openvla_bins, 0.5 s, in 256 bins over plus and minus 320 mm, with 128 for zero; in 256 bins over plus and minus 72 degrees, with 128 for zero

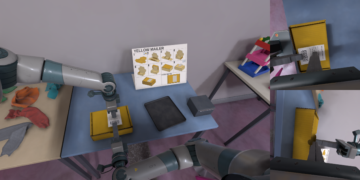R -109 193 706, -23 -59 77, -4 -79 -62, 0. L -121 146 751, 0 69 72, -23 -70 67, 0. Base. Camera 1514, 0 -69 -73

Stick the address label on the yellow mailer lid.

130 133 121 128 128 128 81 128 128 128 128 128 128 0 128 128 128
